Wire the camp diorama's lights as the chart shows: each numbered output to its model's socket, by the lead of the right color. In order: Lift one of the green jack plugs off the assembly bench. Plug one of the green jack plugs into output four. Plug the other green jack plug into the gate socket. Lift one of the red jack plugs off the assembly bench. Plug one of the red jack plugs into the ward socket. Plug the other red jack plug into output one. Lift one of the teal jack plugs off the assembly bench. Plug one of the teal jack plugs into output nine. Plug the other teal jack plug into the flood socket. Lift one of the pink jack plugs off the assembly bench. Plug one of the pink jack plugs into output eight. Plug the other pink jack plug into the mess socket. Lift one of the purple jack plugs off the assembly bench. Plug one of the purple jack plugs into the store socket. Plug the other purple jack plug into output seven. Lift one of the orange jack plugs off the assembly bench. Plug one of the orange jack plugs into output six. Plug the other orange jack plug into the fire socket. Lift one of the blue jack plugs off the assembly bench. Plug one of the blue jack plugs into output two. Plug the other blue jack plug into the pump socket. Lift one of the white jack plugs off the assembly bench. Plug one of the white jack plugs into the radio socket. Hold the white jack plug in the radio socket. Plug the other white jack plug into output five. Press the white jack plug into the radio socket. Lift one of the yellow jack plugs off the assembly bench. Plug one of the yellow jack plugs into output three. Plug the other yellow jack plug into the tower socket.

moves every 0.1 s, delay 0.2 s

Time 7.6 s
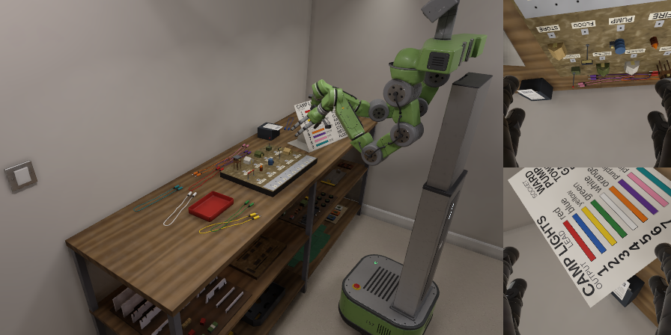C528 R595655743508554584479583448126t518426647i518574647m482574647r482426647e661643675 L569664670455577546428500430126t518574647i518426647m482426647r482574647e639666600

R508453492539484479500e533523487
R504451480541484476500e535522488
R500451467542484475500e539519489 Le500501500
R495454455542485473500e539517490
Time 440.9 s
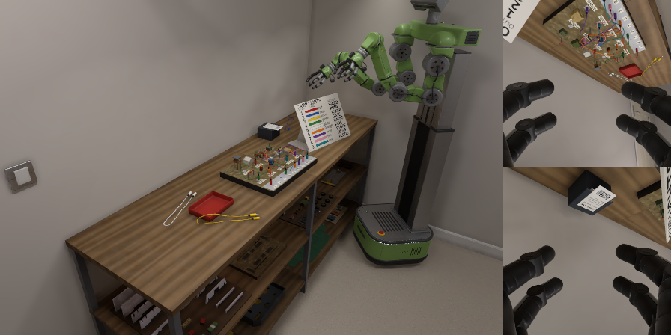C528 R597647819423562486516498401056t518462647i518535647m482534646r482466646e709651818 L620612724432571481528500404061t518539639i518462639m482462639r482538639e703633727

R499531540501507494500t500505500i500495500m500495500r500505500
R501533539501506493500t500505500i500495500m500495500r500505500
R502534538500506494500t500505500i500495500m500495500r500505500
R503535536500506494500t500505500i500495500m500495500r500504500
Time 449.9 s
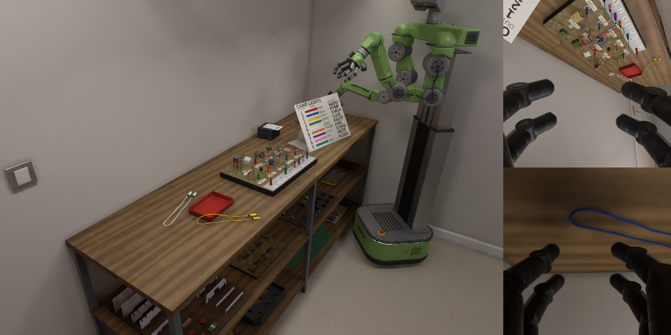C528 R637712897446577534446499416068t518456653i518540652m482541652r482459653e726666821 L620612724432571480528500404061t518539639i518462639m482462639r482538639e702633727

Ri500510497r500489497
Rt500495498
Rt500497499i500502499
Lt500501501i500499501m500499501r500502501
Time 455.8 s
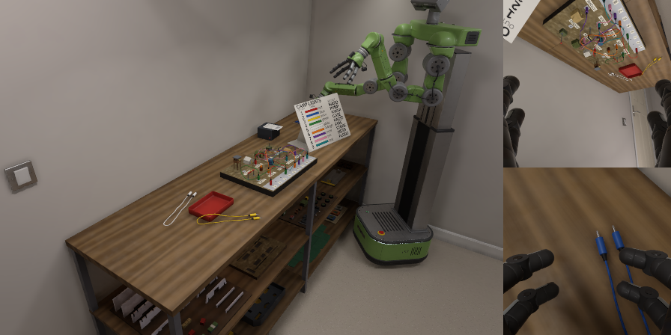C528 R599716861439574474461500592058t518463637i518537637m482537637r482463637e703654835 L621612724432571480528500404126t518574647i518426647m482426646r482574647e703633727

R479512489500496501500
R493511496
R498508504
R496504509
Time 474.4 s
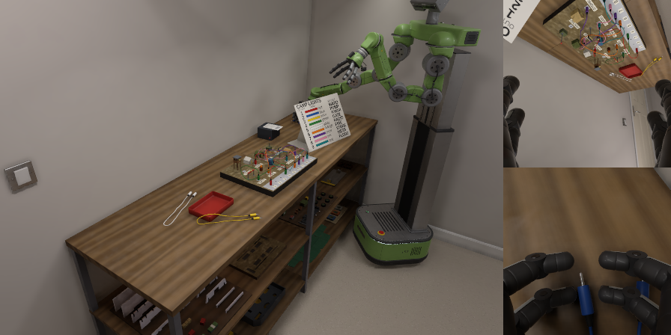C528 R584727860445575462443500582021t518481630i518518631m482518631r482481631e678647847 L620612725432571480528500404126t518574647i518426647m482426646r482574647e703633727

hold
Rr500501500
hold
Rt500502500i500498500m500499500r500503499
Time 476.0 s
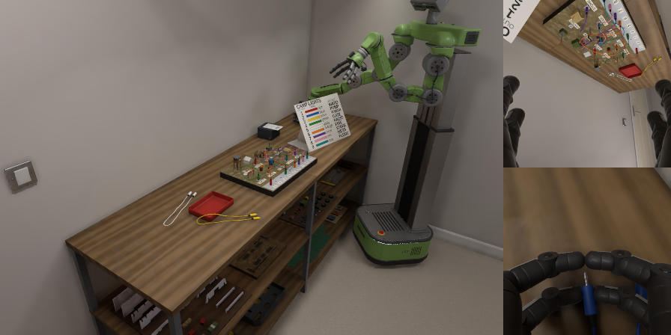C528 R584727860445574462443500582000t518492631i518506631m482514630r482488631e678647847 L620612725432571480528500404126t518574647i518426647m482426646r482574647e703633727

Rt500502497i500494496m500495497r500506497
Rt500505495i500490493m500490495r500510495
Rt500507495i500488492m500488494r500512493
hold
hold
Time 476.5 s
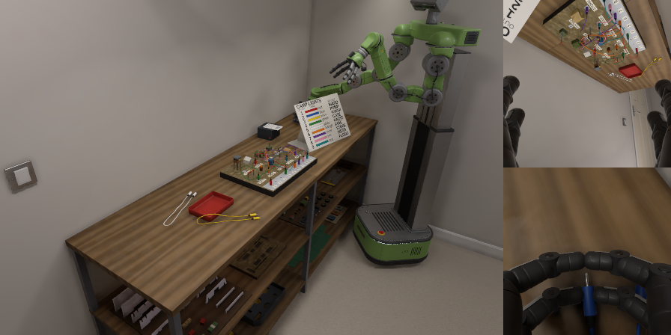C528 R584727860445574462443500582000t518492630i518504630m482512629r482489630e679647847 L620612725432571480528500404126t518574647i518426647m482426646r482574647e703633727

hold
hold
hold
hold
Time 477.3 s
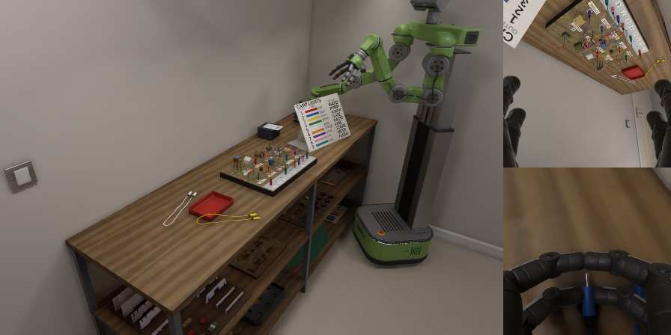C528 R584726860445574462443500582000t518493629i518504629m482512629r482489630e679647847 L620617727433572483525500403126t518572647i518429647m482428647r482571647e703635727

R497464494500498501500 L501542521501508496500t500493500i500511500m500511500r500489500
R492455490500496502500 L503541520501508496500t500495500i500511500m500511500r500489500
R486452485501494503500 L505541520502508495500t500495500i500511500m500511500r500489500
R482453481501492504500 L506542520502509495500t500494500i500511500m500511500r500489500
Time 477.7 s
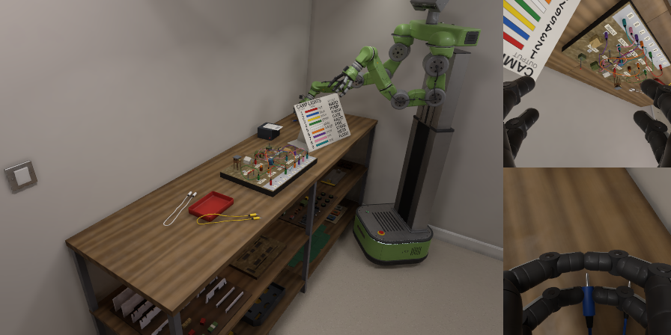C528 R583713859445574461442499581000t518493629i518504629m482512629r482489630e682646845 L619636737436576491513499401100t518559647i518443647m482443647r482557647e708644727

R480453480501491505500 L507542519501509496500t500493500i500512500m500511500r500488500
R481453479501491505500 L509542519500509496500t500492500i500511500m500511500r500489500
R482454479501492506500 L512541518500510497500t500491500i500505500m500505500r500495500
R483453479502493507500 L513539515500510498500t500491500i500504500m500505500r500496500
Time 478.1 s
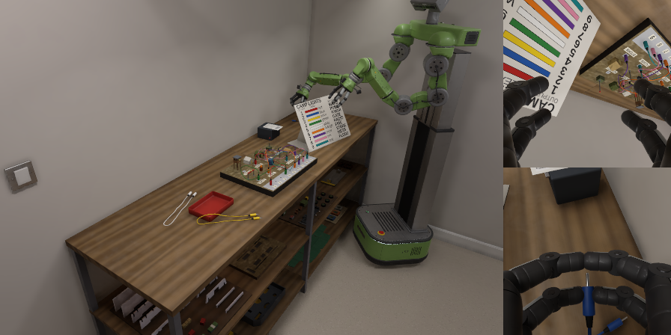C528 R575693851445571457433494574000t518493629i518504629m482512630r482489630e679639843 L621654746441580500501500400079t518551647i518457647m482456647r482543647e714652727

R484452480503493507500 L509524508500506499500t500491500
R485451481503493507500 L504508502t500501499i500505499m500505499r500495499e501506499
R487452482503494507500 Lt500496499i500512498m500512498r500489498e498503501
R487452481503495507500 Lt500499500i500501500m500501500r500499500
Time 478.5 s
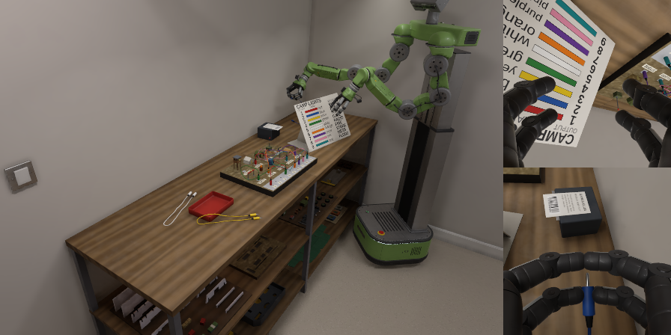C528 R567673842443568453427484566000t518493629i518504629m482512630r482489630e674633841 L625667752443582506490500401063t518541647i518462647m482461647r482538647e721658725

R488449481503495508500 Lt500491499i500506499m500506499r500494499
R490450481503495509500 Lt500498500i500494501m500494501r500506501
R492450481503496509500
R494450482502496509500 Li500494501
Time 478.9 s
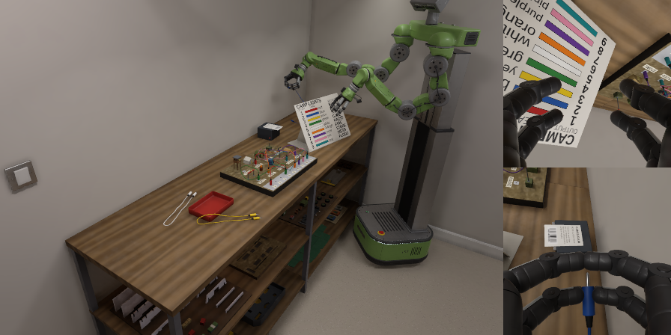C528 R561652834439563452424473559000t518493629i518504629m482512630r482489630e671626838 L625667752443582506490500401053t518537646i518468646m482468646r482532646e721659725

R495450482502496509500
R496450482503497509500
R497450480503497510500
R499450479502497510500
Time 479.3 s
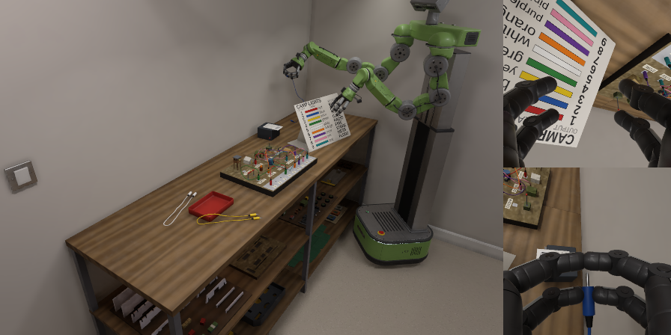C528 R557631827434557450426461554000t518493629i518504629m482512630r482489630e669620836 L625667752443582506490500401059t518538646i518462647m482463647r482537647e721659725

R501449480502497510500
R503448480502497511500
R505450480502498511500
R506450480501498511500
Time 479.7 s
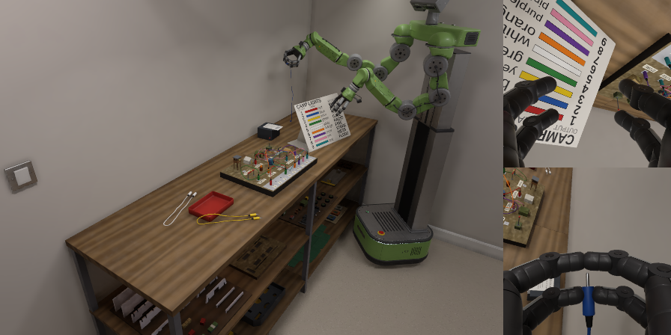C528 R557609819429548449430448549000t518493629i518504629m482512630r482489630e669614833 L625667752443582506490500401059t518538646i518462647m482463647r482538647e721659725

R508451480501498511500
R509451479501498511500
R511452478501498511500
R513452478500497511500
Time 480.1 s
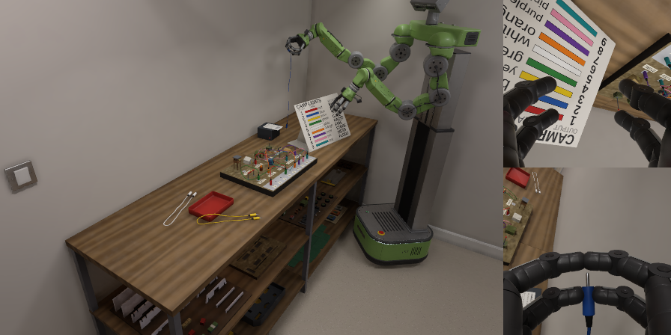C528 R559588810423537448438436546000t518493629i518504629m482512630r482489630e669610830 L625667752443582506490500401059t518538646i518462647m482463647r482538647e721659725

R515452479500497512500
R516453479500498512500
R518455479499498512500e498497492 Le499499500
R520456478499497512500
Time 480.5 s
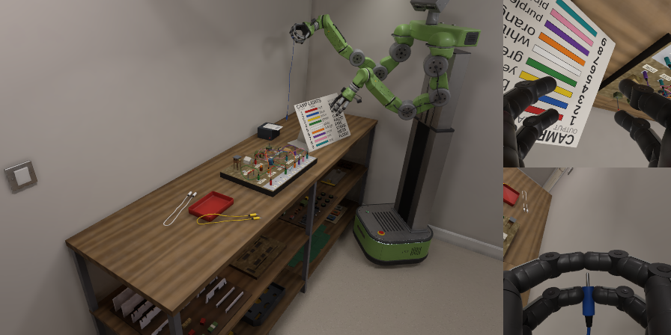C528 R564567801420524445448426544000t518493629i518504629m482512630r482489630e669606827 L625667752443582506490500401059t518538646i518462647m482463647r482538647e721659725

R522457477499497513500
R524457477498498513500
R526460476498497513500
R528461476497497513500
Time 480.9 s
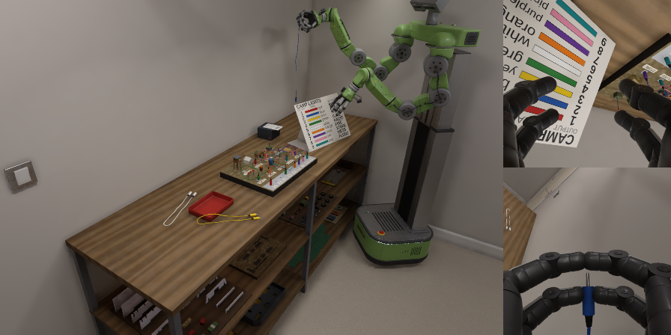C528 R572548792419509442461419543000t518493629i518504629m482512630r482489630e669604823 L625667752443582506490500401059t518538646i518462647m482463647r482538647e721659725

R531463475497496514500
R534465475496496514500
R536470473495496514500
R538475471495495515500
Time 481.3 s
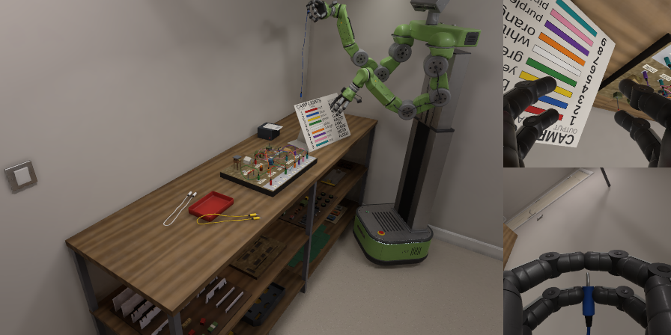C528 R583533783421493439473415545000t518493629i518504629m482512630r482489630e671604819 L625667752443582506490500401059t518538646i518462647m482463647r482538647e721659725

R537486468494494515500
R537497465493493514500
R532512464493492510500
R527525464494493506500
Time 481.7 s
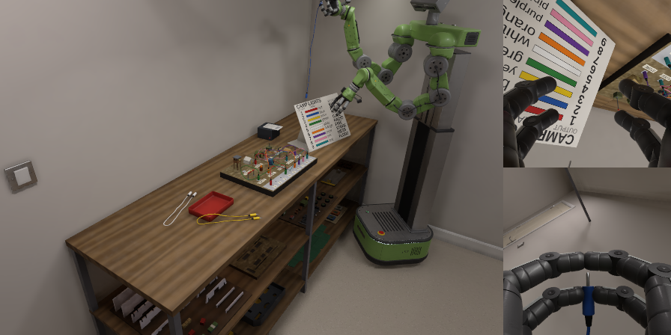C528 R600522769430469435490415552000t518493629i518504629m482512630r482489630e674610813 L625667752443582506490500401059t518538646i518462647m482463647r482538647e721659725

R519536466496494502500
R514542469498495499500
R509545472500495497500
R507546475501496496500
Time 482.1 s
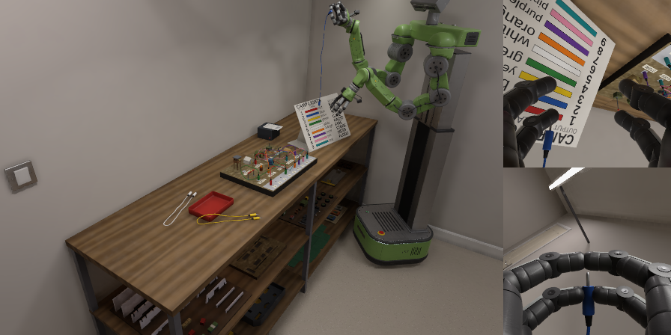C528 R611533754439459432491419557000t518493629i518504629m482512630r482489630e681626805 L625667752443582506490500401059t518538646i518462647m482463647r482538647e721659725

R506547477502496495500
R505544479502497495500
R503528487502498497500
hold
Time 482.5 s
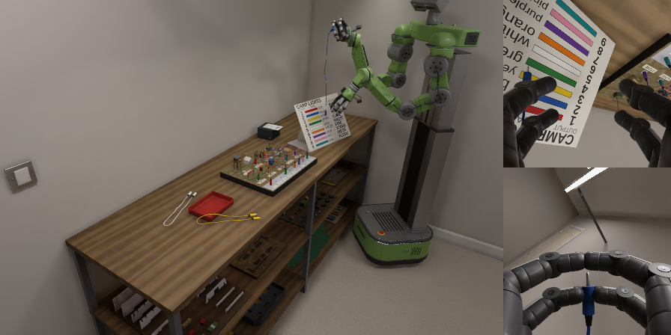C528 R613554744440464429483419556000t518493629i518504629m482512630r482489630e691639802 L625667752443582506490500401059t518538646i518462647m482463647r482538647e721659725

hold
R501499500
R502499500
hold
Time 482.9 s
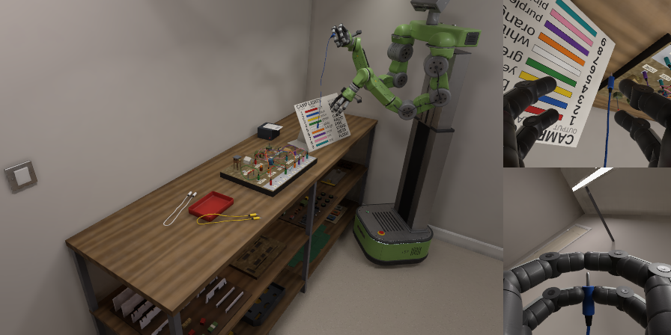C528 R613558741440466428481418555000t518493629i518504629m482512630r482489630e694642802 L625667752443582506490500401059t518538646i518462647m482463647r482538647e721659725

B501502499
B501503498
B501503499
hold
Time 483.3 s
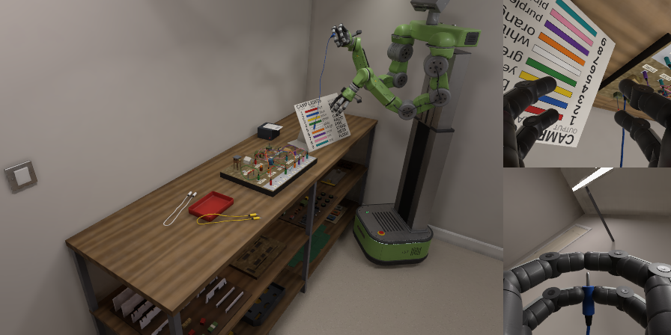C528 R614558741440466428481418555000t518493629i518504629m482512630r482489630e693642802 L625667752443582506490500401059t518538646i518462647m482463647r482538647e721659725

hold
B501501499
hold
B501503498
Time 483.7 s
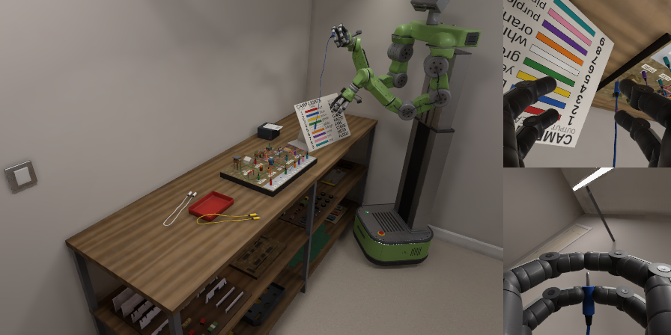C528 R613558740440466428481418554000t518493629i518504629m482512630r482489630e693642801 L625667751443582506490500401059t518538646i518462647m482463647r482538647e720659724

Rm500489494 B501504498
B501504498
B502504498
B502505498
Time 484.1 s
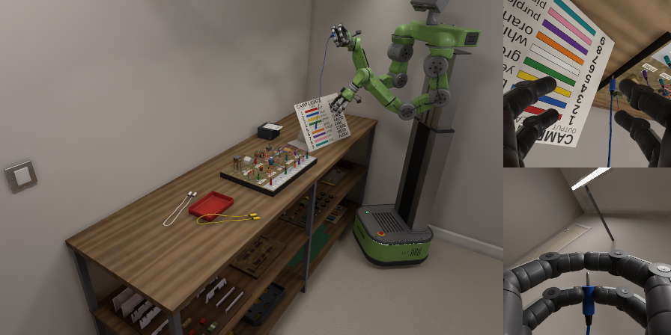C528 R613558740440466428481418555000t518493629i518504629m482512630r482489630e693642800 L624667751443582506489500401059t518538646i518462647m482463647r482538647e720659723

B502505498
B502505497
B503506497
B503507497
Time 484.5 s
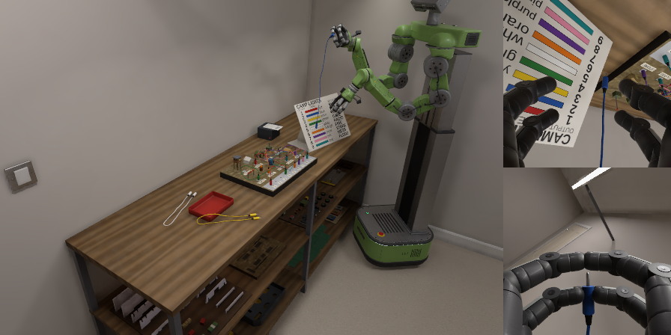C528 R612558739439466428481418555000t518493629i518504629m482512630r482489630e693642798 L623667749443582507488500401059t518538646i518462647m482463647r482538647e719659721

B503507496
B503508496
B503508496
B503508496
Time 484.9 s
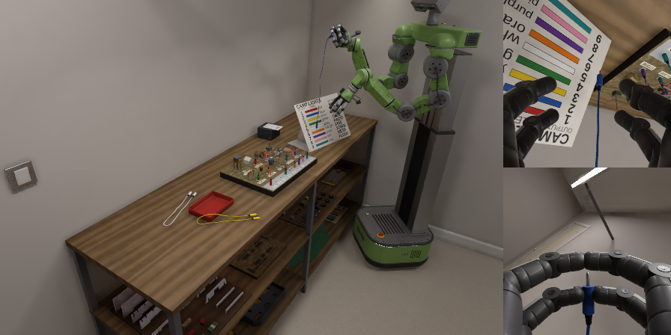C528 R611558737438466429482418555000t518493629i518504629m482512630r482489630e692642796 L622667748443582507487500401059t518538646i518462647m482463647r482538647e717659719

B504509496
B504509496
B504509495
B504510495
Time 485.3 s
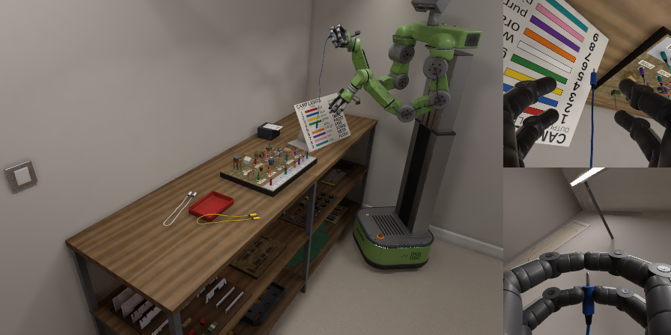C528 R609558735438466430483418555000t518493629i518504629m482512630r482489630e691642793 L621667745443582508486500401059t518538646i518462647m482463647r482538647e716659716

B504510495
B504510495
B504510495
B504510495
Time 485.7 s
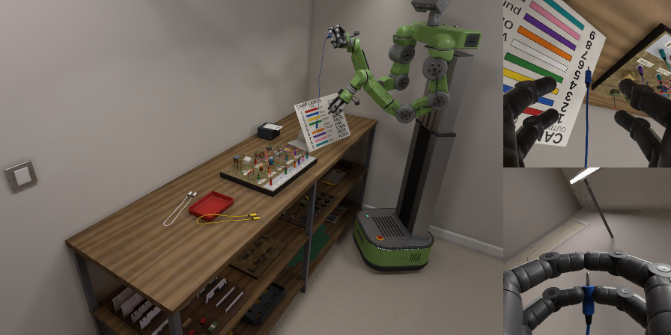C528 R607558733436466431483418555000t518493629i518504629m482512630r482489630e690642790 L619667743444582509485500401059t518538646i518462647m482463647r482538647e714659712

B504510495
B504510495
B504510495
B504511495
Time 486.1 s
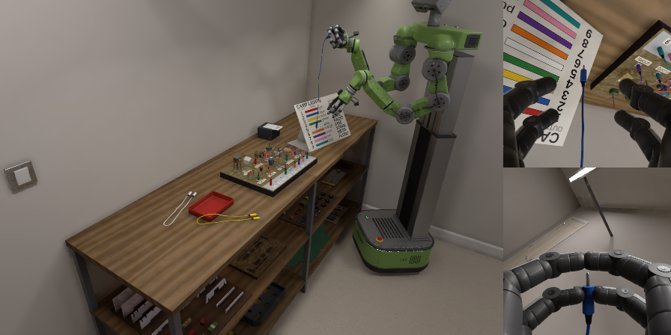C528 R606558731435466432484418556000t518493629i518504629m482512630r482489630e689642786 L618667741444582510483500401059t518538646i518462647m482463647r482538647e712659708

B504511495
B504510495
B504510496
B504510496
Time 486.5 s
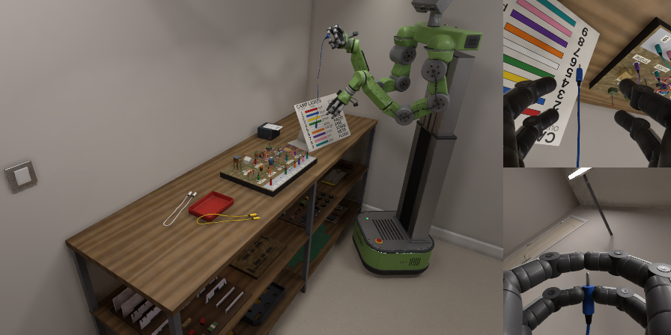C528 R604558728434466433485418556000t518493629i518504629m482512630r482489630e688642783 L616667738444582511482500402059t518538646i518462647m482463647r482538647e709659704

B504509495
B504509495
B504509495
B504509496
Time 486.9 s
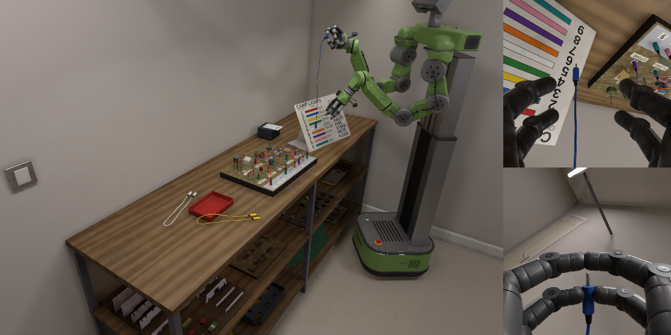C528 R602558726433466434486418556000t518493629i518504629m482512630r482489630e687642779 L614667736444582511480500402059t518538646i518462647m482463647r482538647e707659700

B503509496
B503508496
B503508496
B503507496
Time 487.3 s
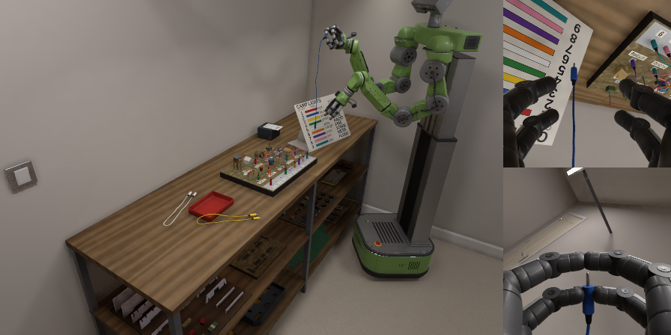C528 R600558724433466434487418556000t518493629i518504629m482512630r482489630e686642776 L612667734444582512479500402059t518538646i518462647m482463647r482538647e705659697

B503507497
B503506497
B503506497
B502506497
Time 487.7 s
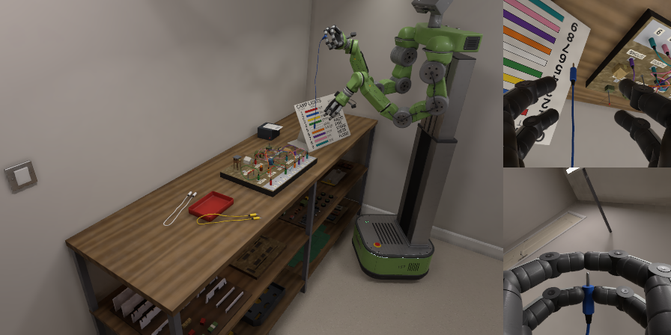C528 R599558723432466435487418556000t518493629i518504629m482512630r482489630e685642774 L611667732444582513478500402059t518538646i518462647m482463647r482538647e703659694

B502505498
L502499500 B502504498
B502504498
B501504498
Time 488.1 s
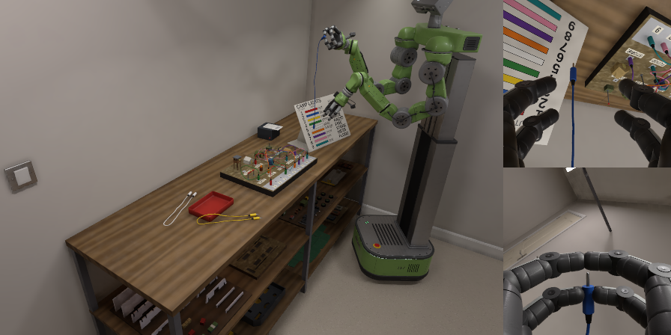C528 R598558722431466436488418556000t518493629i518504629m482512630r482489630e685642772 L610667731444582513477500403059t518538646i518462647m482463647r482538647e702659692

B501503499
hold
B501501499
hold
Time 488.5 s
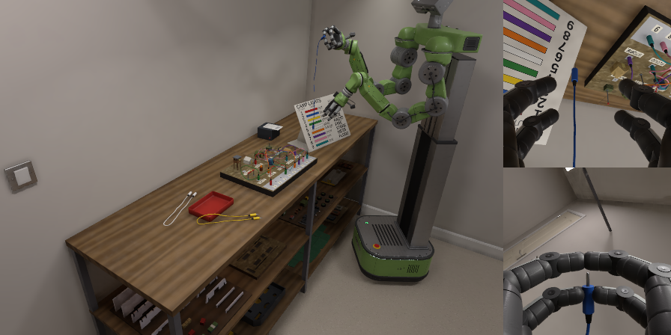C528 R597558721431466436488418556000t518493629i518504629m482512630r482489630e684642771 L610667730444582513477500403059t518538646i518462647m482463647r482538647e701659691

hold
B500501500
B500502499
B501504498
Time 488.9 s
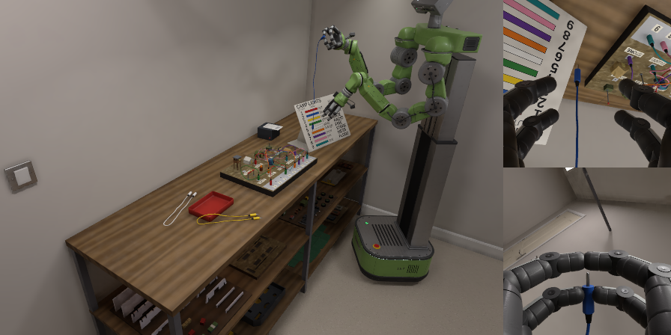C528 R597558721431466436488418557000t518493629i518504629m482512630r482489630e684642770 L609667730444582513477500403059t518538646i518462647m482463647r482538647e701659691

B502505498
B503506497
B503507496
B503508496
